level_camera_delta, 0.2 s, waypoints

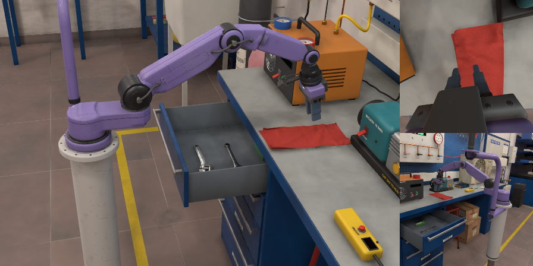R 372 829 1471, 21 97 12, 23 7 -97, 30. Camera 1136, 1 53 85, 100 -1 0

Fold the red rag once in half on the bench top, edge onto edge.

R467499487492457502508
